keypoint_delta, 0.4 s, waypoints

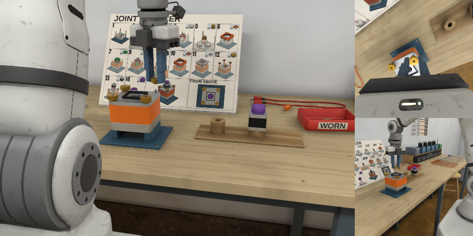R -53 192 791, 1 100 0, 81 0 -59, 24. Base. Camera 334, 0 35 94, 100 1 0

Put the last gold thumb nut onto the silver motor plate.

R499512502502501493499500505
